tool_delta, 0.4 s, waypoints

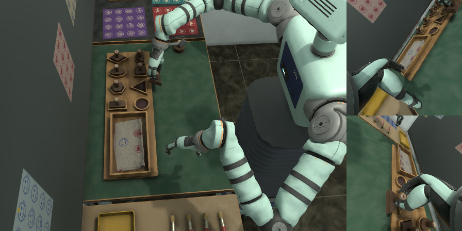R -37 1000 823, 2 100 0, -51 1 -86, 15, tips 12 24 104, 19 51 105, 4 52 105. L 67 958 458, 0 100 -1, 99 0 -17, 81, tips 13 10 103, 18 -89 104, 3 -90 106. Base. Camera 1095, 3 85 53, 100 -3 0

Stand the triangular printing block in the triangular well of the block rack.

R459538507499499501485t503520493i499486495m500494498 L500500500500500500499t500500501i500500500m500500500 B500500500
